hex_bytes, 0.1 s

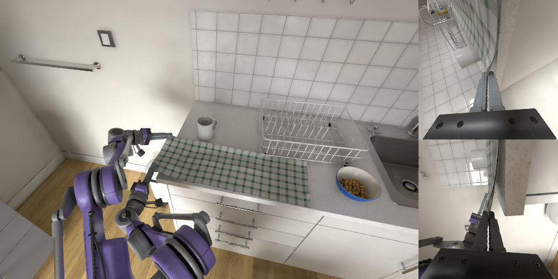R -237 678 545, 17 -2 98, -17 98 5, 3. L -196 671 732, 83 34 44, -42 90 9, 3. Camera 707, 0 69 72, 100 0 0

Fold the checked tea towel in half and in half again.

7E17B180B8017BF875FFF7E47BE7D57DD802822F0C
